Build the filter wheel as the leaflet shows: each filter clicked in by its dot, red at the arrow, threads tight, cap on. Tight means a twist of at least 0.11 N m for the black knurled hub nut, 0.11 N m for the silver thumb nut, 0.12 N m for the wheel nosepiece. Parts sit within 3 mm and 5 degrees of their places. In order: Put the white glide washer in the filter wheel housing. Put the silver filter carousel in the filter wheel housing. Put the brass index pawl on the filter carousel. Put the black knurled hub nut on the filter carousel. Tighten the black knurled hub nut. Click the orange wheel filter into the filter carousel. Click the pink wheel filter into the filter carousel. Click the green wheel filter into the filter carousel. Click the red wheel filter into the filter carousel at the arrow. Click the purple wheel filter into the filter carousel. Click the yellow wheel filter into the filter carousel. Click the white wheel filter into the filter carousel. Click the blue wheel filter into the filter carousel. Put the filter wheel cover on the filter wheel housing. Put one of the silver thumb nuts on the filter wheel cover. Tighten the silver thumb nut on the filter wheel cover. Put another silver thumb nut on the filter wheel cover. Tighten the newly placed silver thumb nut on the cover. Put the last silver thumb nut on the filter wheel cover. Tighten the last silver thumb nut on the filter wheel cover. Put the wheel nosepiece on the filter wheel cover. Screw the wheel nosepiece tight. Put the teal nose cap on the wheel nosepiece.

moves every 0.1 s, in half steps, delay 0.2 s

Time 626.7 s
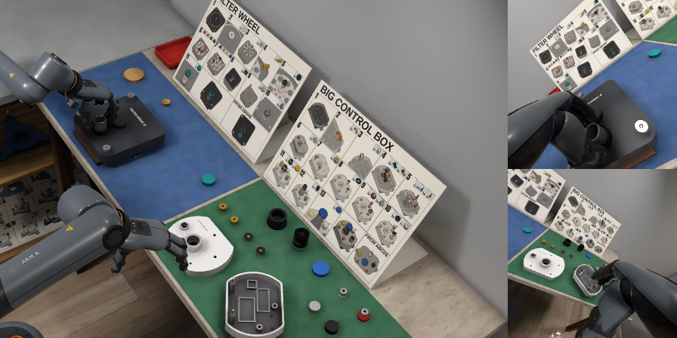C545 R470772451501600499594500534096t517487622i529606623m506607625r482607621e389730377 L422808589499600500424499435043t517483624i526424625m506424624r487460566e322761616

Lt500491500i499508500m500508500
Lt500495500i499506500m500506500
Lt500493498i500503499m500503499
Lt500498500i500502500m500501500
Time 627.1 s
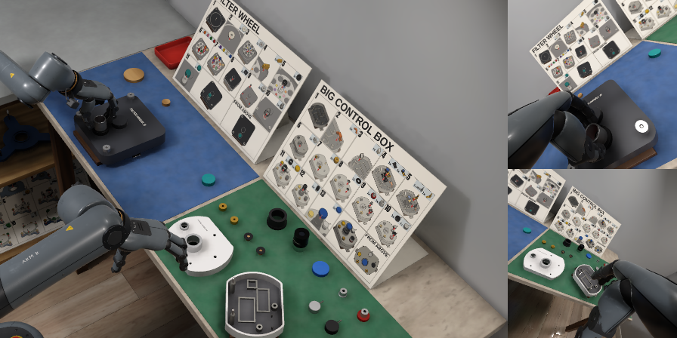C545 R470772452500600499594500534096t517487622i529606623m506607625r482607621e389730377 L422808589499600500424499435032t517478624i526429625m506429625r487460566e322761616

Lt500501500i500505500m500504500
Li500504500
L500500500500510500500i500499500m500504500
L499502498500524500500t500491498i500504499m500502499
L498500499500542500500t501484496i499507498m500504498r500500497
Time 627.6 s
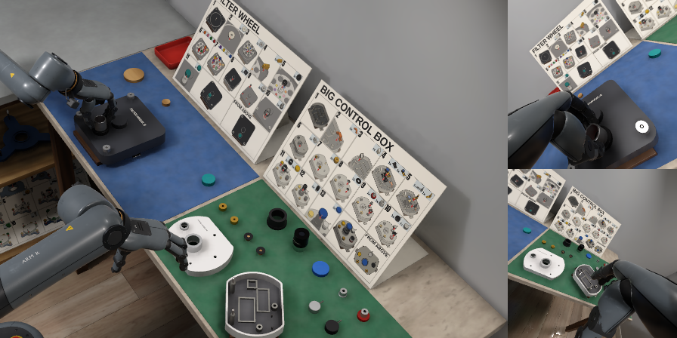C545 R470772452500600499594500534096t517487622i529606623m506607625r482607621e389730377 L422808589499600500424499435028t517477624i525432625m506433624r487460566e322761616

L498500501500560500500
L498500501498574501500i499508498m500505498r500500497
L498500501498584501500t501485497i499509498m500506498r500500497
L500500500498584501500t501484496i499511497m500508497r500500497
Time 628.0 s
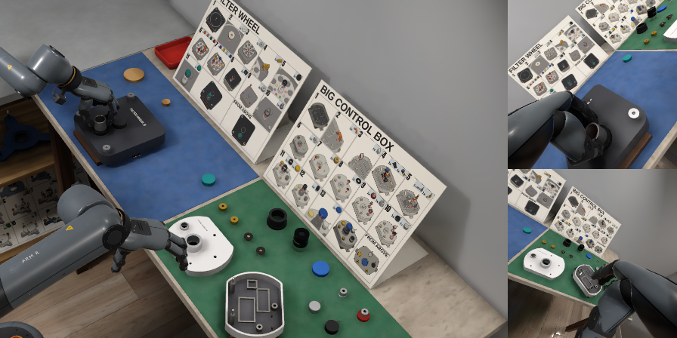C545 R470772452500600499594500534096t517487622i529606623m506607625r482607621e389730377 L422808589498600500406498467024t517473623i525432625m506433624r487460564e315751615

L499498502499580498500t501483495r500500497
L499498502499578498500r500500497
L501498502500582500500t502483495i499511497
L500498500498586501500
